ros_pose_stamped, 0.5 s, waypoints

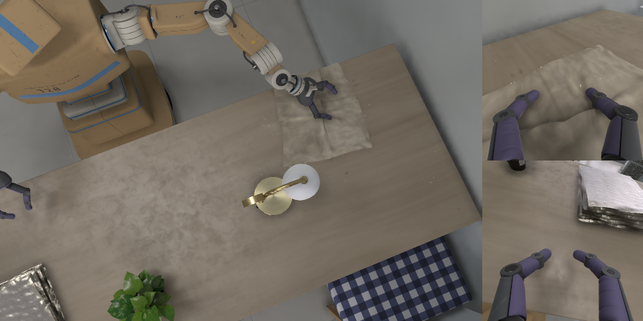R 504 -214 870, 67 2 -74, 17 -98 12, 34, tips 0 -26 146, 0 25 147. L 518 811 766, 49 69 -53, 82 -58 0, 74, tips 0 45 146, 0 -45 147. Camera 772 382 1937, -16 6 -99, 36 93 0
right_pose: {position: {x: 0.5044, y: -0.2136, z: 0.8698}, orientation: {x: 0.929, y: 0.099, z: 0.357, w: 0.025}}
right_gripper: {position: 0.0342}
right_thumb: {thumb_x: 0.0000, thumb_y: -0.0261, thumb_z: 0.1461}
right_index: {index_x: 0.0000, index_y: 0.0247, index_z: 0.1466}
left_pose: {position: {x: 0.5180, y: 0.8107, z: 0.7656}, orientation: {x: -0.778, y: -0.402, z: -0.428, w: 0.223}}
left_gripper: {position: 0.0740}
left_thumb: {thumb_x: 0.0000, thumb_y: 0.0454, thumb_z: 0.1458}
left_index: {index_x: 0.0000, index_y: -0.0452, index_z: 0.1469}

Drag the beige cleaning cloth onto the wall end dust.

right_pose: {position: {x: 0.5045, y: -0.2136, z: 0.8698}, orientation: {x: 0.929, y: 0.098, z: 0.357, w: 0.024}}
right_gripper: {position: 0.0343}
right_index: {index_x: 0.0000, index_y: 0.0248, index_z: 0.1465}
left_pose: {position: {x: 0.5178, y: 0.8110, z: 0.7613}, orientation: {x: -0.778, y: -0.402, z: -0.428, w: 0.223}}
left_gripper: {position: 0.0742}
left_thumb: {thumb_x: 0.0000, thumb_y: 0.0457, thumb_z: 0.1458}
left_index: {index_x: 0.0000, index_y: -0.0455, index_z: 0.1469}
